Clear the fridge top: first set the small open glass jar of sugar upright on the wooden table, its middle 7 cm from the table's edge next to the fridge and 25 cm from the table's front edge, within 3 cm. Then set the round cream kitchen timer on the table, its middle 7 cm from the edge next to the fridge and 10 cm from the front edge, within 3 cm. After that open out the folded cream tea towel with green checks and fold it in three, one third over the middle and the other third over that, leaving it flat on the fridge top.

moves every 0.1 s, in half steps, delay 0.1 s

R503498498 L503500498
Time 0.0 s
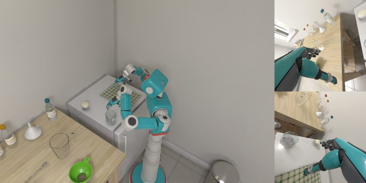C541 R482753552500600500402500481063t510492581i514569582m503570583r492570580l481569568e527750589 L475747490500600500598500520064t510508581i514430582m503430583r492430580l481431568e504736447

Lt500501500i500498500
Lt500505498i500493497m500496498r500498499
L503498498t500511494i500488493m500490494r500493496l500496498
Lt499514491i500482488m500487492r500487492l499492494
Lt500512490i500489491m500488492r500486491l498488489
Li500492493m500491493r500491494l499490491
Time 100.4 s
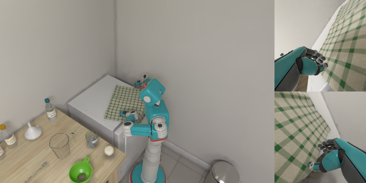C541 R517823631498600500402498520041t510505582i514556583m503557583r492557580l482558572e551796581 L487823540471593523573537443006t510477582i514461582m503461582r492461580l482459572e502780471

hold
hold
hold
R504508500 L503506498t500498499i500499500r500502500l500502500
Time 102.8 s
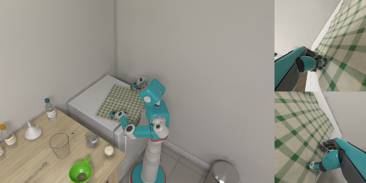C541 R509829630498600500404498529040t510505582i514556583m502556583r492557580l482558572e547800579 L465829543471593523573537443000t511468582i515464584m503472582r491470580l483470572e508793475

Rm501502500 L519474493497494492500t499506500i499499499m500492500r500494500l499493500
L524478489494490487500t499515500i500490499m500484500r500489500l500486499
L530486488493488481500t500505500i499497500m499494500r500495500l500495499
L535492488489488476500t500513500i499488500m500487500r500487500l500490500
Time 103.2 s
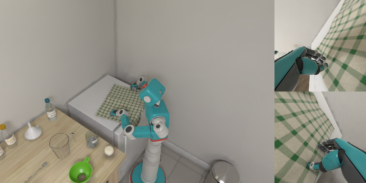C541 R509829630498600500404498529041t510506582i514556583m503556583r492557580l482558572e547800579 L469825542479596518580528447013t510480582i514457583m503458582r491458580l482456573e507792473

L536494486488486474500t500505500i499496500m500495500r500494500l500495500
L535494488488486474500t500511500i500489500m500489500r501491500l500490500
L531496490491486478500t500504500i500497500m500497500r500497500l500495499
L524496489492490484500t500508500i500493500m500493500r500492500l500494500
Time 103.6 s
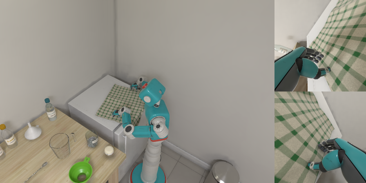C541 R509829630498600500404498529041t510506582i514556583m503557583r492557580l482558572e547800579 L476824539495599509588509454032t510489582i514448583m503448583r492449581l482448572e507791474

L516496492495492489500l500496500
L508498495i500496500
Rt501502499 L505498497499498498500l500498500
hold
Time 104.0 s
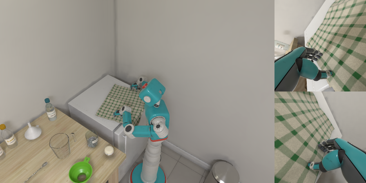C541 R509829630498600500404498529040t510506582i514556583m503557583r492557580l482558572e547800579 L478824538500600506590503457040t510494582i514444583m503444583r492443581l482443572e507791475

hold
Rt500501500
hold
Rt500500501m499500501
L503504498
L505512497
L505518497
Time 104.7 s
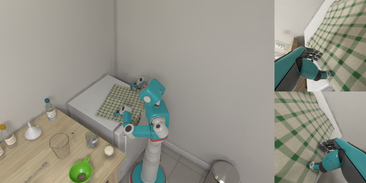C541 R509829630498600501404498529039t510507582i514556583m502556583r492557580l482558572e547800578 L479825538500600506590503457041t510495582i514444583m503444583r492443581l482442572e507791475

Rt500499500 L507524496
Rm500501500 L505524497
R503502498 L503516498
L503508498
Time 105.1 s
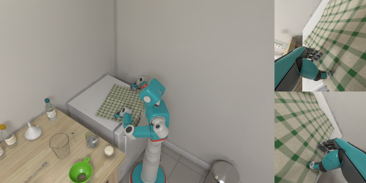C541 R509829630498600501404498529039t510507582i514556583m502556583r492557580l482558572e547800579 L479830538500600506590503457041t510495582i514444583m503444583r492443581l482442572e508793474

Rt500498500
Rt500499500m500499500r500499500l500499500 Lt500499500r500503500l500503500
Lt501493500i500503500m500502500r500506500l500505500
R503502498m501499500 Lt501488499i500505500m500504500
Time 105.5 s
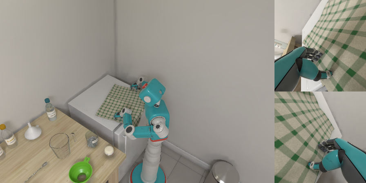C541 R509829630498600500404498529040t510506582i514556583m502556583r492556580l482557572e547800579 L479830537500600506590502457040t510494582i514445583m503444583r492446581l482446573e508793475

Ll500502499
Ri500499500r500496500l500496500 Lt501488498i500505499m500505499r500503500l500503500
Rt500506500i500496500m500498500r500494500l500494500 Lt500492499i500504499m500505500r500504500l500504500
Rt500512499i499493500m500497500 L502504499t500496500r500505500l500505500
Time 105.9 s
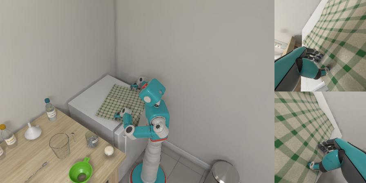C541 R509829630498600500404498529038t510507582i514554583m503556583r492553580l482553572e547800579 L479830538500600506590503457024t511483581i514450582m503448582r492451581l482450572e508793475

Rm500497500 Lt500500501
Rt501511499i500495500m500496500r500497500l500497500 Lm500503500r500503500l500503500
Rt501509498i500495499m500494499r500495500l500496500 Lm500502500
Rl500495500 Lt500503500i500500501m500501500r500499500l500498500
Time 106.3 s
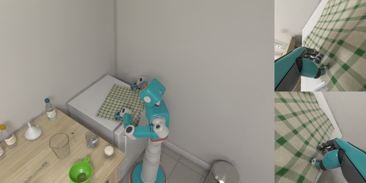C541 R509829630498600500404498529022t510518581i514547582m503553582r492548580l482549572e547800579 L479830538500600506590503457022t510483581i514452582m503451582r492455581l482454572e508793475

Rt500506499i500496500m500494500r500496500l500496500 Lt500499500i500501500r500501500l500501500
Rt500504499i500497500r500497500l500497500 Lt500493499i500504500m500502500
Rt500504500i500497500m500496500l500498500 Lt501491498i500504499
Rt500501500m500496500r500497500l500497500 Li500504499r500502500
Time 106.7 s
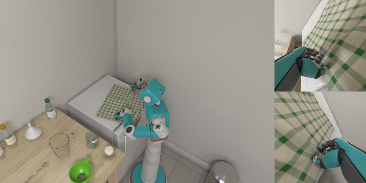C541 R509829630498600501404498529012t511524580i514543582m503548582r492544580l482545572e547800578 L479830538500600506590503457017t510479581i514454582m503452582r492455581l482455572e508793475

Rt500503500i500498500m500496500 Lt500494499i500504500m500503500r500502500l500502500
Rt500503499i500497499m500496500r500497500l500497500 Li500503500
Rt500504499m500496500 L504502495t500497500i500503500r500502500
Ri500497500m500496500r500498500l500498500 Lt500496499i500504499m500503500r500502500l500502500
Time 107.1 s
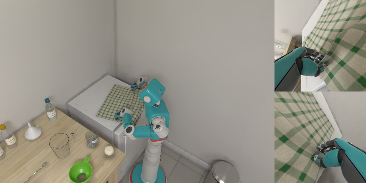C541 R509829630498600501404498529006t511526580i514540581m503544582r492540580l482542572e547800578 L479830538500600506590503457010t511475580i514456582m503454582r492457581l482456572e508794474

Rt500502499i500498500 Lt500496499i500504499r500503500
R503498498t500502500i500498500m500498500r500498500l500498500 L503500498l500502500
Rt500503500m500498500l500498500 Lt500496499i500504500m500502500
R503498498i500498500 Ll500501500
Rt500503499m500498500r500498500l500498500 Lt500496499m500503500r500502499l500501500
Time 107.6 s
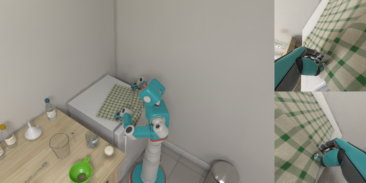C541 R509829630498600500404498529003t511528580i514539582m503542582r492538580l482539572e548800578 L479830538500600506590503457007t511474580i514458582m502456582r491459581l482459572e508794474

Rt500504499i500496499m500497500 L502500496t500495499i500504499r500503499l500501500
R502492496r500498500l500498500 L502496496m500503499l500502500
R504484495r500498500 L503488498m500503499
R504472495t500505498i500496499m500498500 L505474497t499494498i499504499m500504499r500503500l500502500
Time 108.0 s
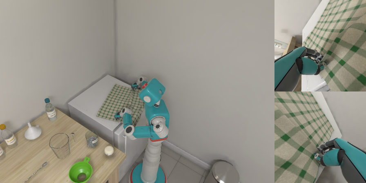C541 R509828629498600500404498529001t511528580i514538582m503539582r492537580l482537572e548800578 L479829537500600506590503457004t511472580i514460582m502458582r491461580l482461572e508793474

R506458494r500498500l500499500 L507458496e489478498
R506450494r500498500 L508450495i500504499
R506448494i500495499r500498500l500499500 L508446495t500495498l500501500
R506454494t500506498 L508454495r501502500e486470500
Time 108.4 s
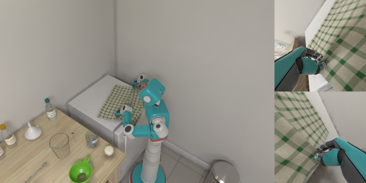C541 R510819629498600500404498529000t511528580i514538582m503539582r492536581l482536572e550798580 L480819537500600506590503457002t511472580i514460582m502460582r491462581l482462572e505789473

R505464497m500498499l500499500 L508466497i500504499m500501500e487468499
R503478498r500498499 L505480497e492480503
Rt500507497i499495498l500499500 L503490498
Lt500494498
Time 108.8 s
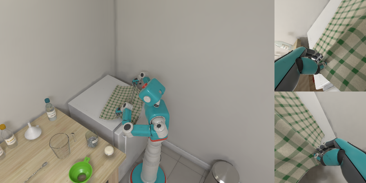C541 R510814629498600500404498529000t511528581i514537583m503538582r492534580l482535572e550796581 L481815537500600506590503457002t511472580i514460582m502461582r492463581l482462572e503785472

Rr500499500 Li499505499l500501500
hold
Lm500501500r500502499
Lt500493497i500505498
Lm500502499l500501500
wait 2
Lr500502500
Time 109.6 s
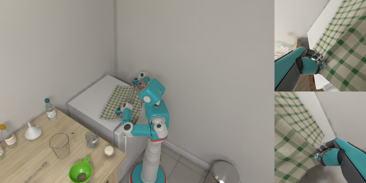C541 R510814629498600500404498529000t511528581i513537582m503538582r492534580l482535572e550796581 L481814537500600506590503457002t511472581i514460582m502461582r492464581l482464572e503785472

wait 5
R501486497501502502500 L507488496501504502500
R495472496502502503500 L510472494503510505500e491478486
R490452495504502507500 L514452489505516508500e485458476
R484436494504504510500 L519436485507520512500e482442468
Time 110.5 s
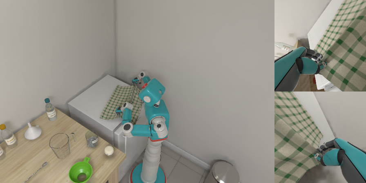C541 R509810628496600501405496530000t511528581i513537582m503538582r492534580l482535572e549795581 L482811536498600507588505453002t511472581i514460582m502461582r492464581l482464572e502780469

R480424494502506511500 L523428483510524512500e485434465
R481418496502506511500 L524424482511526514500e490430459
R488420496505504511500 L527424483510526515500e497428462
R501424494505506511500e493480507 L531424485511526517500e503428467
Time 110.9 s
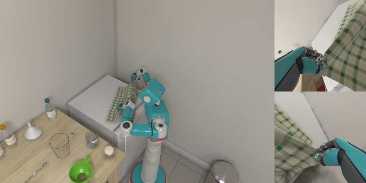C541 R505794628489599504406489533000t511528581i513537582m503538582r492534580l482535572e547790585 L486795533490598516577518439001t511472581i514460582m502461582r492464581l482464572e499766461

R518426491505506511500 L537422491511524517500e506442472
R530426491506506513500 L542422492512524516500e508460479
R538430493506506513500 L542426492512522516500e507472477
R539438494503506512500e511474507 L539434490511520517500e509474480
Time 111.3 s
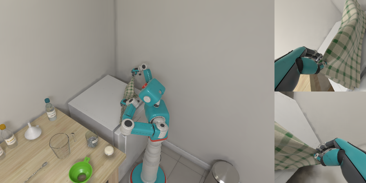C541 R508779627481598508409479536000t511528581i513537582m503538582r492534580l482535572e546786587 L493779532482595526562532429001t512472581i514460582m502462582r492464581l482464572e501756455

R529452494504506510500e522476505 L530450491509516514500
R520466494e518482503 L520466494505510508500
R510482496502502503500e508490502 L510484496504506502500
L503494498
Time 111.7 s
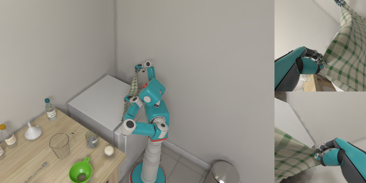C541 R513770626476596511412473539000t511528581i513537582m503538582r492533580l482535572e550782587 L498770530477592533552540425001t512472580i514460582m502462582r492464581l482464572e502753453

R502498499 L503500498500500500500
L503500498
hold
hold
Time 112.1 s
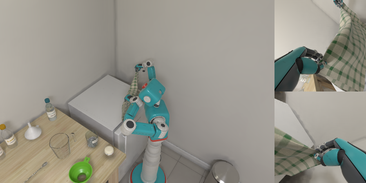C541 R513770626475596512412472539000t511528581i513537582m503538582r492533580l482535572e550782587 L498770530478592534552540425001t512472580i514460582m502462582r492465581l482464572e502753453

hold
R505498497
hold
hold
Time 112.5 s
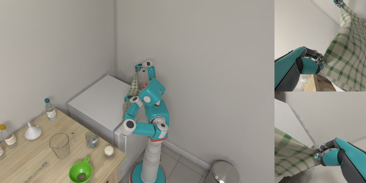C541 R513770626475596512412472539000t511528581i513537582m503538582r492533580l482535572e550782587 L498770530478592534552540425001t512472580i514460582m502462582r492465581l482464572e502753453

hold
hold
hold
hold
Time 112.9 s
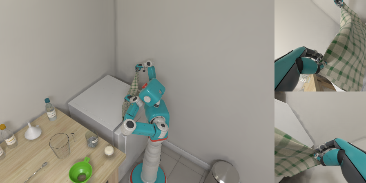C541 R513770626475596512412472539000t511528581i513537582m503538582r492533580l482535572e550782587 L498770530478592534552540425001t512472580i514460582m502462582r492465581l482464572e502753453

hold
hold
hold
hold
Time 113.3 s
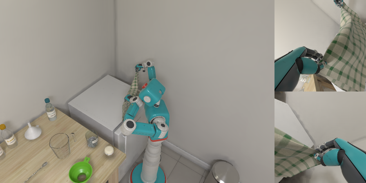C541 R513770626475596512412472539000t511528581i513537582m503538582r492533580l482535572e550782587 L498770530478592534552540425001t512472580i514460582m502462582r492465581l482464572e502753453

hold
hold
hold
hold
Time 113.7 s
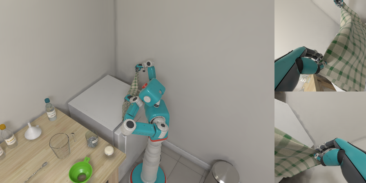C541 R513770626475596512412472539000t511528581i513537582m503538582r492533580l482535572e550782587 L498770530478592534552540425001t512472580i514460582m502462582r492465581l482464572e502753453

R500500493 L492502495500498500500
R499504487 L479506492500494500500
R498510478 L461510487501490502500
R495514473e514518491 L447514484501488502500
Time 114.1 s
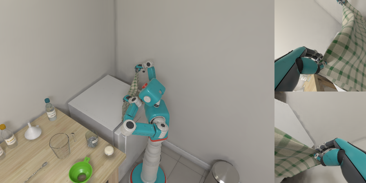C541 R513771624475596512412472539000t511528581i513537582m503538582r492533580l482535572e550783587 L495771530477592533554540426001t512472580i514460582m502462582r492465581l482464572e502753452

R489522471e521518489 L438522485500486500500
R487528475e518522487 L439528489501486502500
R480538487500502504500 L446538496504488502500
R472548497502502506500 L453546504505490504500
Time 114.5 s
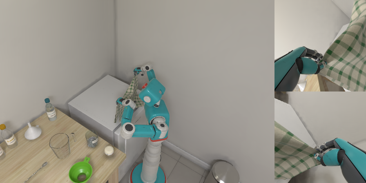C541 R509777619474596512413471539000t511528581i513537582m503538582r492533580l482535572e554789583 L480777527473591531561542433001t512472580i514460582m502462582r492464581l482464572e501760450

R465554505503504508500 L458554508506494506500
R463558509505506508500 L460558511507494507500
R460558511506506510500 L460558511508494509500
R458556512505506511500 L461558513508494509500
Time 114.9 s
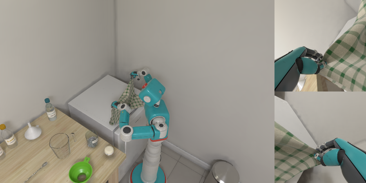C541 R500789621469594516416465541000t511528581i513537582m503538582r492533580l482535572e553797579 L470789530467588534562548438001t512472580i514460582m502462582r492464581l482464572e500771453

R456556513505508511500 L458558512508494509500
R455558512506510510500 L456558513508494509500
R457558511506510510500 L456558513509494511500
R457558511507510512500 L456560513509494511500
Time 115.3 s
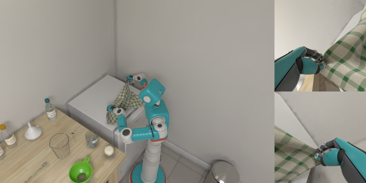C541 R490802624463590522422457545000t511528581i513537582m503538582r492533580l482535572e549803576 L460802533460583538561555444001t512472580i514460582m502462582r492464581l482464572e502782458

R460560511507510512500 L458560512509494511500
R464564511506510510500 L461560510509494511500
R469562510505510508500 L467560507509496511500
R470556509505510508500 L472556504508496509500e526536552
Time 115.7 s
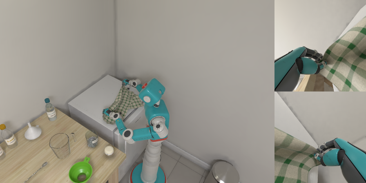C541 R482815627459586529429450549000t511528581i513537582m503538582r492533580l482535572e544808572 L451815536452577542559564450001t512471580i514460582m502461582r492464581l482464572e507794467

R477542505504508507500 L479544504507496507500e522522550
R487528501503506505500 L488532503e518514543
R496512500t500504499i500496499r500501500l500501500 L497516499e513508527
Rt500495501i500503500m500504501r500507500l499507500 L503504498m501501500
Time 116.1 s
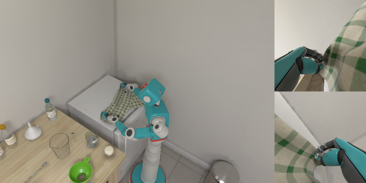C541 R478822629457584533433446550000t511528581i513538583m503538582r492534580l482535572e540810570 L447823537449575543558567453001t512471580i514460582m502461582r492464581l482464572e510798474

R503498498t499490501i501507500m500506500r500508500l500511500 Lt499498499i500504499m500499500r500498499l499497500
Rt499489501i501507500m500506500l500509500 Lt499506501i500499500m500496501r500494500l499494500
Rr500506500l501506500 Lt498511502i500496500m500494501r500494499l500492500
Rt500497500i500502500 Lt499511501i500495500r500493500l500494500
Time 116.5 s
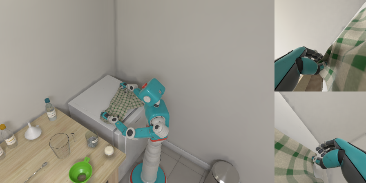C541 R478822629457584533433446550017t510518582i514544583m503544582r492542580l482545572e540810569 L447823537449574543558567453008t511476581i514459582m502458582r492460581l481459572e511798475

Rr500503500 Lt499507501l500495500
Li500499500l500497500
hold
Rt500493500i500507500m500507500r500507500l500507500 Lt500505500i500495500m500494500r500494500l500493500
R502496499 L504496495t500506500i500493500m500493500r500493500l500493500
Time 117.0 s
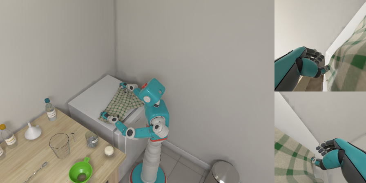C541 R478822629457584533433446550018t510517582i514545583m503545582r492545580l482547572e540810570 L447823537449574543558567453019t510483582i514455583m503455583r492455581l482454572e511798475

R503492498r500506500 L504492495t500505500i500495500m500496500r500495500l500495500
R505480497t500494500i500505500m500505500r500506500l500505500 L506480494t500507500i500494500m500494500r500494500l500494500
R508468495t500495500i500505500m500505500r500505500l500505500 L511470491t500505500m500496500l500496500
R512456493 L514460489t500505500i500496500m500495500r500495500l500496500
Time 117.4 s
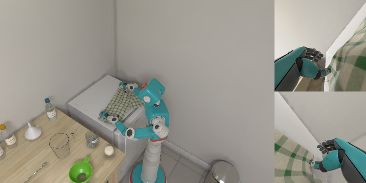C541 R478820629457584533433446550035t510509582i514553583m503553582r492554580l482556573e541810570 L448820537449574543558567453034t510491582i514447583m503447583r492447581l482445573e509796471

R517452489499498498500r500502500 L518454487498498497500i500497500e474464462
R524460489496496493500l500501500 L525458487494498490500
R531472490493492488500 L533470489489496483500i500499500
R539484490489490483500 L540482492488494477500l500499499
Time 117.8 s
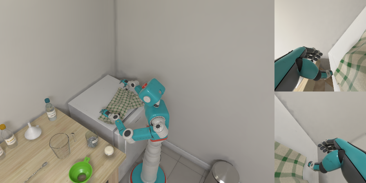C541 R482812627459586530430449550040t510506582i514556583m503556582r492556580l482558572e544808572 L452812534452578540561562452041t510494582i514444583m503444583r492444581l482442572e504788463

R542492492487490480500 L542492492486492474500
R545498493488488477500l500501500 L544494491484492470500l500500499e492476498
R547498492488488477500 L544496491481492470500
R546498490488488477500 L545496493482492471500
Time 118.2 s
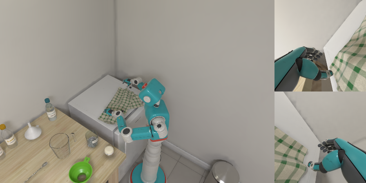C541 R491811625471594519419465547040t510506582i514556583m503556582r492557580l482559572e550804575 L460811533467590528575543450041t510494582i514444583m503444583r492443581l482442572e502782462

R546498490487488480500 L543496494484492470500l500500501
R543498494487488480500 L543496494484494470500
R540496496488490481500 L541496493486494474500
R530496495492492484500 L530498495488494481500
